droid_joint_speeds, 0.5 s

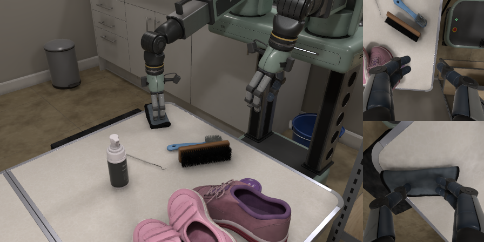R joints -4 76 108 0 -76 -56, 562 -130 26, 0 0 -100, 49 87 0, 49, tips 0 -34 145, 12 32 146, -12 33 146. L joints 14 96 43 9 -95 -13, 510 248 204, 5 -14 -99, -100 0 -5, 53, tips 0 36 146, 12 -34 147, -12 -34 147. Torso joints 586. Camera 1168 659 615, -57 -62 -54, -74 68 0

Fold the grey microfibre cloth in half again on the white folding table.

[0.00, -0.01, 0.000, 0.00, 0.00, 0.00, 0.71, 0.000, 0.024, 0.000, 0.000, -0.023, 0.000, 0.000, -0.023, 0.000, 0.00, 0.00, 0.000, 0.00, 0.00, 0.00, 0.58, 0.000, 0.000, 0.000, 0.000, 0.000, 0.000, 0.000, 0.000, 0.000, 0.000]
